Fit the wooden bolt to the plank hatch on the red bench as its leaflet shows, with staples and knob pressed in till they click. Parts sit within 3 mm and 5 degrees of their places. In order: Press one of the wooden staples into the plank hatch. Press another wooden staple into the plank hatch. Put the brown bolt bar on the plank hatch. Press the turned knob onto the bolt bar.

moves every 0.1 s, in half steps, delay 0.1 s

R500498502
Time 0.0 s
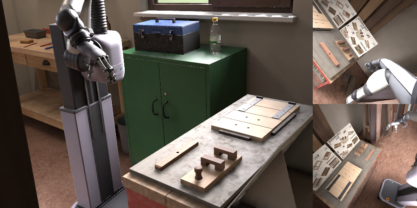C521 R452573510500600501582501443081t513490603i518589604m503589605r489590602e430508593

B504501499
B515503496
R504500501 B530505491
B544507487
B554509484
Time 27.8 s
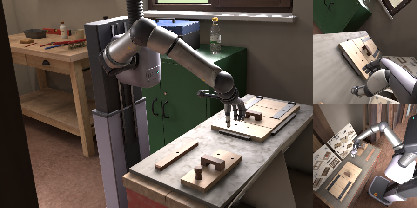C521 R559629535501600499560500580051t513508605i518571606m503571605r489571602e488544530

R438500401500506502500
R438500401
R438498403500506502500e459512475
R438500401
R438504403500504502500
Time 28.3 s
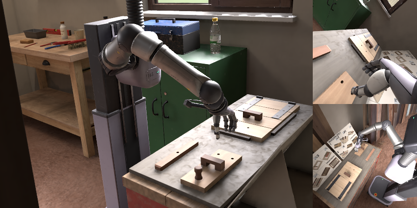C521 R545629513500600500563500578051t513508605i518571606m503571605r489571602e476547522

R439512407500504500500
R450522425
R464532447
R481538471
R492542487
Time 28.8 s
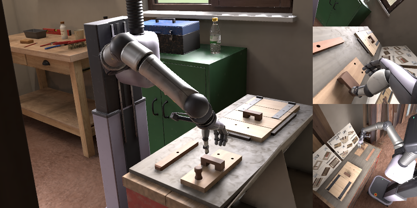C521 R535634498500600500564500576051t513508605i518571606m503571605r489571602e472554518

R498540498
R500538502
R503532504
R503526504
hold
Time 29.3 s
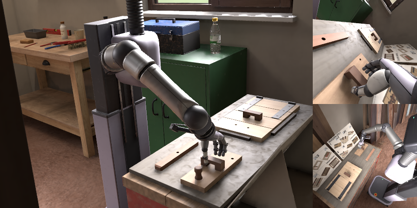C521 R535642497500600500564500576051t513508605i518571606m503571605r489571602e474559517

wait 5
R501498504
hold
hold
hold
R501500504t500503500i500498500m500496500r500496500
R501502506t500509500i500491500m500495500r500495500
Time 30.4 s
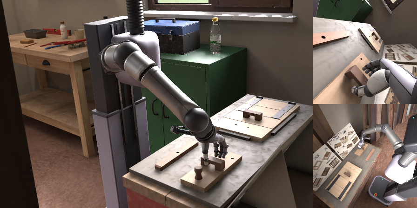C521 R536643498500600500565500576050t513508605i518571606m503571605r489570602e474559517

Rt500503500m500495500r500495500
R501502504t500504500i500495500m500495500r500495500
Rt500501499i500497499m500499499r500496500
Rt500508499i500495499m500498500
Rt500501500i500499500m500499500
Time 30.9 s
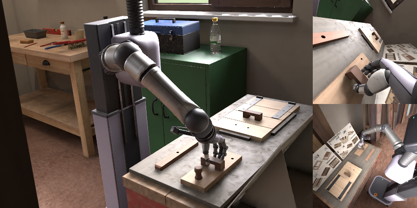C521 R536644498500600500565500576035t513515604i518561605m503565605r489563602e474559517

Rt500506499i500497499m500497500
Rt499509500i501497500m500497501r500496501
Rm500497501
Rt500508500i500497500m500496501r500496500
Rt500510499i500497500m500495500r500494499
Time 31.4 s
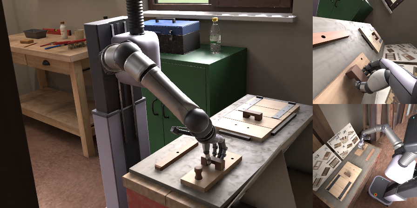C521 R536644498500600500565500576024t513523605i518558605m503560606r489559603e474559517

Rt500512498m500495499
Rt500514497m500495499r500495500
Rm500495499r500495499
Rt500514497r500494499
Rr500493498
hold
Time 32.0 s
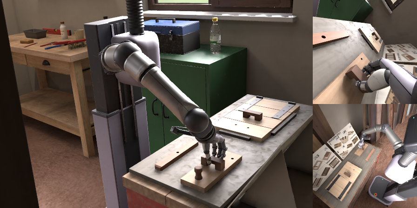C521 R536644498500600500564500576022t512523606i518558606m503557606r489557603e474559517

hold
R501494504
R503490504
R503484504
R503478504
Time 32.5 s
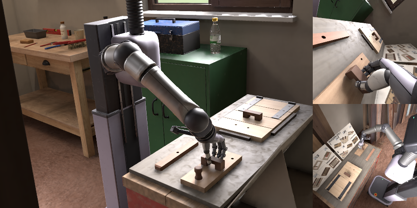C521 R536643498500600500564500577022t512523606i518558606m503557606r489556603e474559517

R503470504
R501464504
R502456502
R500456500
R500466500
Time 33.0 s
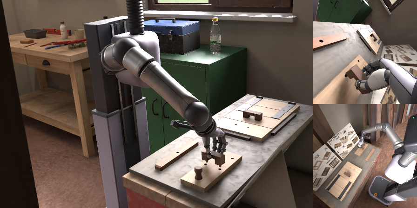C521 R536638499500600500564500576022t513524606i518559606m503557606r489555602e473556517

hold
hold
hold
hold
R509498517
R518500535500498500500
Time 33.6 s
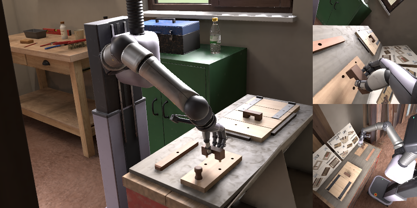C521 R536634498500600500565500576022t514524606i518559606m503557606r489555602e472554518

R533498559
R541498574502496502500
R547498583502496502500
R548498587e536482522
R548498591502496500500
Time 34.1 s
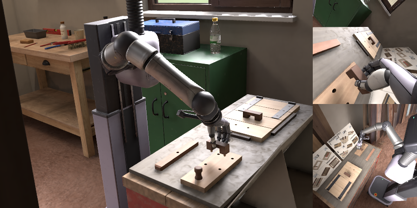C521 R542634509499600501563500578022t514524606i518559606m503557606r489555602e476551520

R547496593502496500500
R547496593502496500500
R547496591502496500500
R547500593502496500500
R548500597502496500500
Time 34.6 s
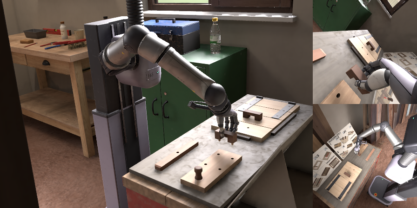C521 R553634528499600502561499579022t514524606i518559606m503557606r489555602e484547526

R548502597502496500500
R549500595502496500500
R548500591502496500500
R550500587502496500500
R549500585502496500500
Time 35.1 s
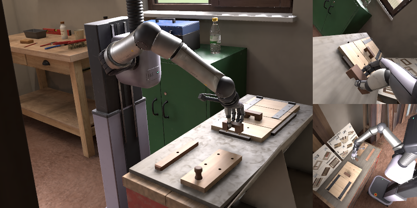C521 R563634547499600503559498581022t514524606i518559606m503557606r489555602e494547532

R547502585502496500500
R545510585
R543522582e550516542
R537526571
R531522551
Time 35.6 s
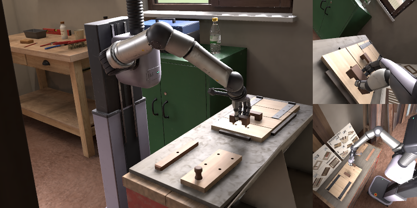C521 R572637564498600504557497582022t514524606i518559606m503557606r489555602e504550540

R520514531
R509506515
hold
hold
hold
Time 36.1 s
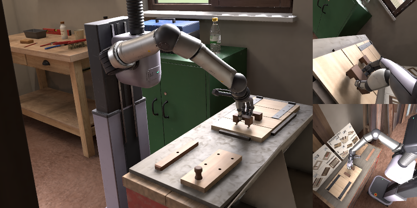C521 R576639569499600504557497582022t514524606i518559606m503557606r489555602e506552542

hold
R496500501502498502500
R494500499503496504500
R493502497
R496504499
R498502500500500502500
hold
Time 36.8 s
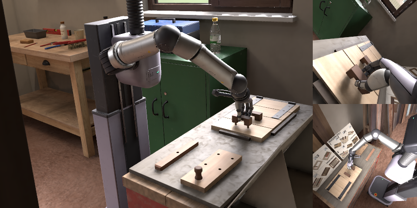C521 R575640569497600506555497583022t514524606i518559606m503557606r489555602e506552542

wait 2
R500498502
hold
R503498504
R501500504
R501502504
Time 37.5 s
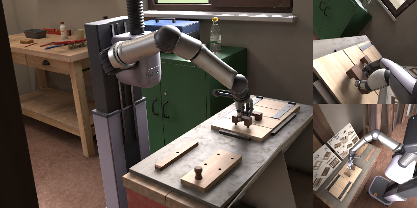C521 R575640569496600506556497583022t514524606i518559606m503557606r489555602e507553542

R500504502
R500506502
R500506502
R498508502
R498508502
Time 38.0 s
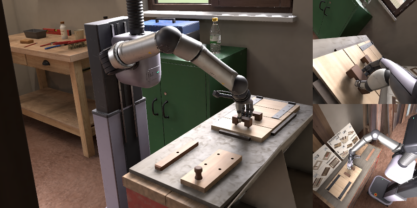C521 R575641569496600506556497583022t514524606i518559606m503557606r489555602e507554542

hold
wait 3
Rt500520493i499490497m500493497r501497499
Rt503534485i499481494m501489496r501495498
R498502502t505544474i499475490m501485493r501493498
Rt505543475
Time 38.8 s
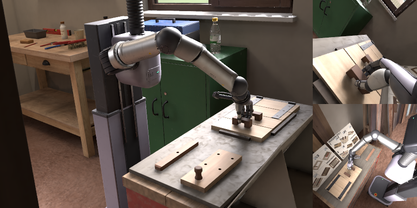C521 R575642569496600506556497583020t514525606i519558605m503556606r489555602e507554542

R498504502m500486494
R498506502
R496508503
R497510505
R497510505
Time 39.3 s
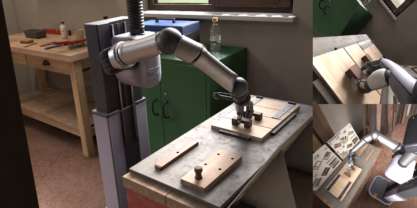C521 R575643569497600506556497583019t516524606i525557605m503555605r489554602e507555542

R496512503
R496514503
R496516503
R494516503i492476489m501488495
hold
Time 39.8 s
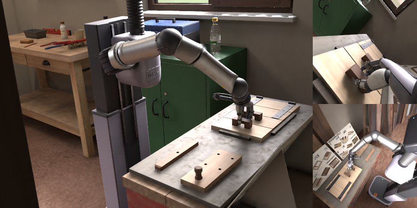C521 R576643569497600506556497583019t516524606i525556605m503555605r489554602e508555542

hold
hold
R496510503i494475490m501487495r501493498
R496506503
R494502501
R492498501i490474488
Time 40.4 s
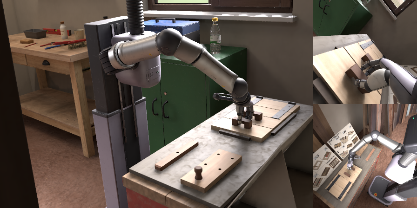C521 R576643569497600506556497583019t516524606i527556605m504555605r489554602e507555542

R492496501
R494494503
R496492503i496474490r502491497
hold
R496492503
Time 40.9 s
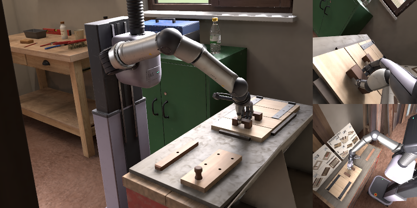C521 R575643569496600505556498583019t515525605i521557606m504556606r490555603e507555542

hold
Ri495474488r500492497
hold
hold
Ri500477491
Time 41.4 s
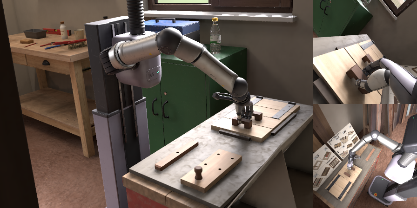C521 R575643569496600506556498583019t514525605i516557605m504556606r489555603e507555542

R498494502t502524491i501488497m500493498r501496499
R498496502t501500500i501500500m500499500r501500500
Rt500499500i500501500m500501500r500502500
R496498503t500498500i500502500m500503500r500503500
R498494502t500498499i499503499m500504499r500504500
R498488502t500491499i500508500m500507499r500507500
R500478502t499485499i500515500m500514499r500511500
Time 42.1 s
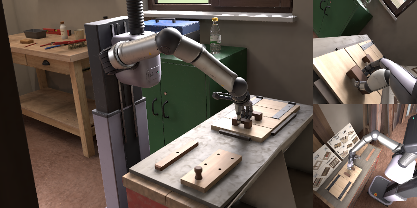C521 R575643569496600506556497583027t514521605i516561605m503560606r490559603e507554542

R499468504i501512500m500511500r500511499
R499460504i501504500m500506500
R499458504t500498500m500501500
R499466504
R498478502i500499500
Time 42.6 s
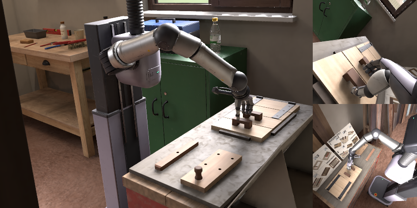C521 R575637569496600506556497583052t513507605i517572606m503572605r490571602e506550542

hold
hold
hold
R477488484500514500500
R453480466498530500500
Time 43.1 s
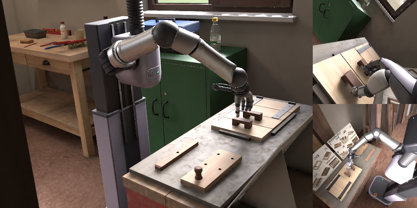C521 R574634569496600506557497582052t513507605i517571606m503572605r490571602e504548542

R432478451498542500500
R426482448498546500500
R424492446498546500500
R426498448498546502500
R426502446498546502500
